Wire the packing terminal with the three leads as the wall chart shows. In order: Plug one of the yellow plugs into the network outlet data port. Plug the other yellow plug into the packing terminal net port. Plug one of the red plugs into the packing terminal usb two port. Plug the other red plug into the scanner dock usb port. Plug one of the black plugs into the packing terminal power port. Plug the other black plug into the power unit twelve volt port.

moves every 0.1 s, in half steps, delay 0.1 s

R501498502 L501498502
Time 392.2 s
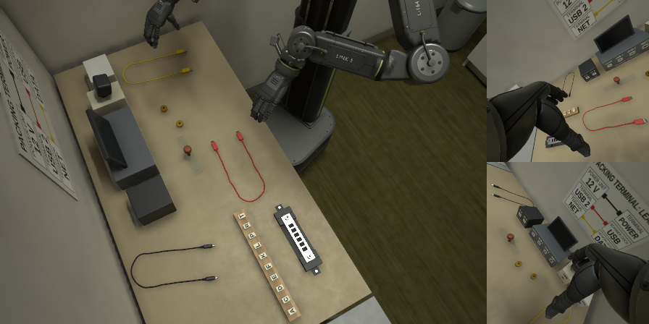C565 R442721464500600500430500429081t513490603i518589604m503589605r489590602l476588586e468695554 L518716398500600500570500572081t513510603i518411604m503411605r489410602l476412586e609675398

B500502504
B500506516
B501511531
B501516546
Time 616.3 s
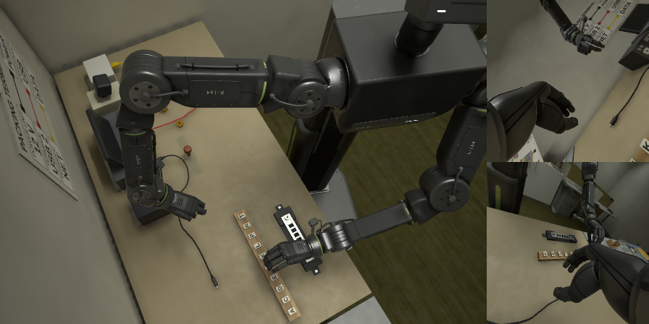C565 R466752332503600509594500466037t513514605i520564605m505564606r492534555l482533550e457641361 L521763298434566464569572504009t513472605i518450606m503450606r490449602l477448592e628714335

R515506463500552500500 L512498481498494501500
R513506464500550500500 L512498481
R513508464499550498500 L510498482498496501500
R514508466499550498500 L511498484498494501500
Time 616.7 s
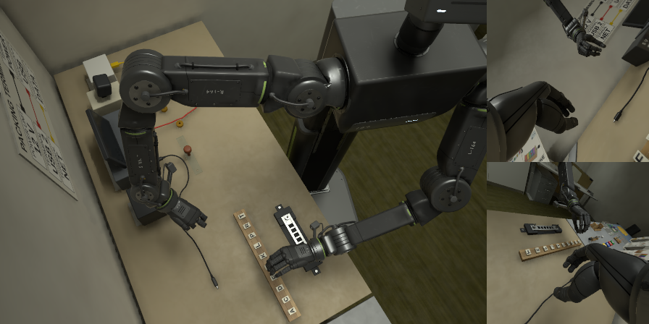C565 R468753326506600508581500441037t513514605i520564605m505564606r492534555l482533550e457642361 L523763295435565462569572506009t513472605i518450606m503450606r490449602l477448592e628714334

R514508466499552498500 L511498484
R514506466500552500500 L513498483500494500500
R514508468500552500500 L513498483500494500500
R514510468500552500500 L513500483
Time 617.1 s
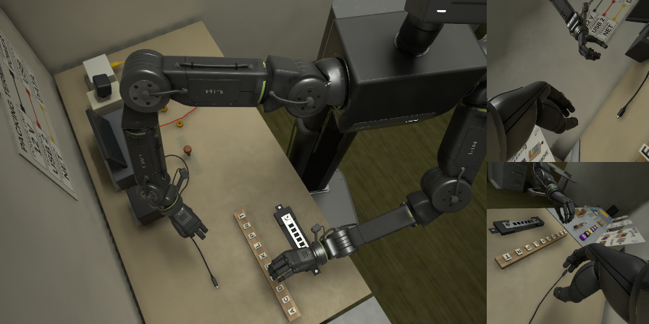C565 R470755320508599506562500421037t513514605i520564605m505564606r492534555l482533550e456643363 L525763292436565459569572507009t513472605i518450606m503450606r490449602l477448592e628714334

R515512470500552500500 L511500484497494499500
R512510469500552500500 L510498482
R510510470500550500500 L510498482497494499500
R509510472498550501500 L510496482
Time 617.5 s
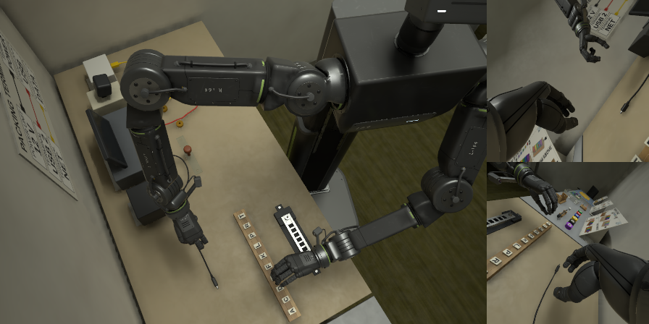C565 R472757315510599504537500407037t513514605i520564605m505564606r492534555l482533550e456646366 L526763288437565457569572509009t513472605i518450606m503450606r490449602l477448592e628714334

R510510473498550501500 L511498484500494500500
R512512477500550500500e510594606 L511498484
R520516479501546497500 L512498486500494500500
R523518479500542496500e518598573 L511498487
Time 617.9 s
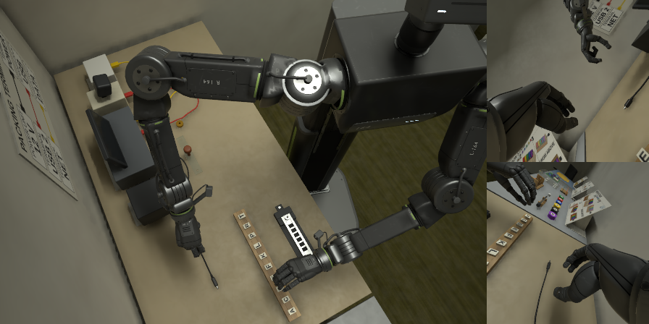C565 R472759311510600501508500400037t513514605i520564605m505564606r492534555l482533550e457658380 L528763285438565455568572511009t513472605i518450606m503450606r490449602l477448592e629714334

R520518479501538497500e509558523 L511500487498496501500
R513516478500536500500e496512470 L509500488498496501500
R508516479498536501500 L508500486e494500506
R509518476496538500500e485470406 L506498487500496500500
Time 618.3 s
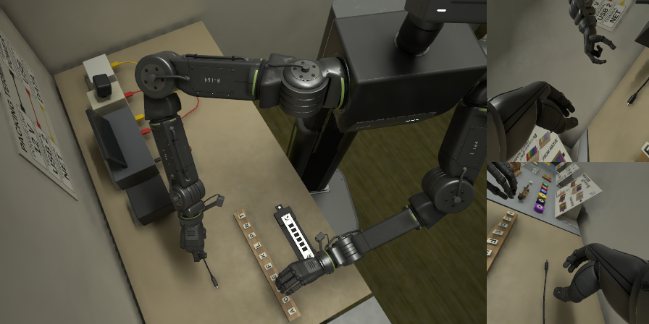C565 R474762308510599501491502400037t513514605i520564605m505564606r492534555l482533550e457664381 L529763283439564454568573511009t513472605i518450606m503450606r490449602l477448592e628713334

R510522478495542499500 L508500486500496500500
R513526476496546498500 L510498485498496501500
R515532475496550498500 L511500484497494499500
R515534475496550498500 L513498483
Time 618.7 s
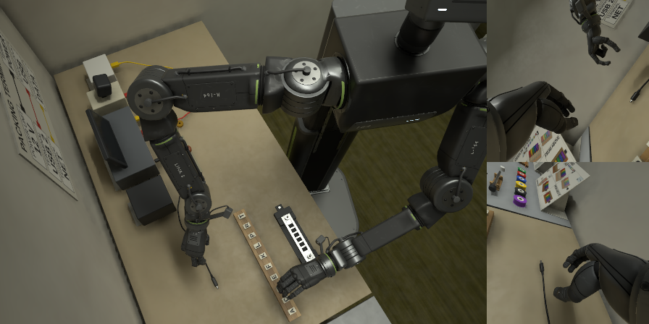C565 R475766304510599497468500405037t513514605i520564605m505564606r492534555l482533550e456660363 L530764280440564452568573513009t513472605i518450606m503450606r490449602l477448592e628713334

R513538476497552499500e518518386 L513498483499494498500
R513540476497552499500 L513498483500494500500
R513542478498552501500e528534404 L511498484
R511542479498552501500 L511498484498496501500
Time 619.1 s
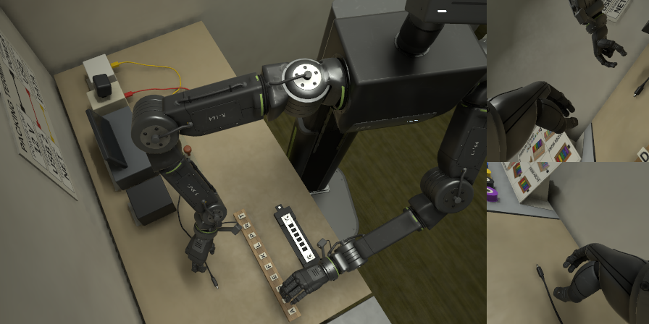C565 R477772300510599493443499418037t513514605i520564605m505564606r492534555l482533550e459663346 L532764277442564450568572515009t513472605i518450606m503450606r490449602l477448592e628714334

R512542481500552500500e533544427 L510498482498496501500
R511544479500552500500 L510498482498494501500
R512542481500550500500e533548450 L510498482
R510538482500546500500 L510498485499494498500
